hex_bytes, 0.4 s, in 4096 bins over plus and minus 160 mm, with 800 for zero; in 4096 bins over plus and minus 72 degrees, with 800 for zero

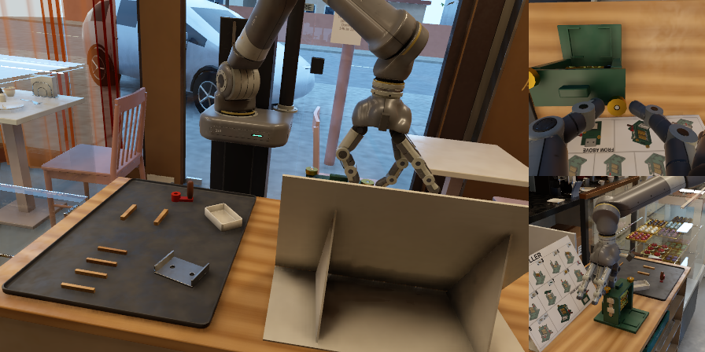R 248 297 732, 0 100 0, 98 0 -21, 33, tips 0 -29 176, 30 124 157, 0 27 178, -30 125 157. Base. Camera 464, 3 39 92, 100 -9 0

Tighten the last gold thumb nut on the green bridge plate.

8048027FD8028092FEC8A800800800800800800800800800800800800800800800
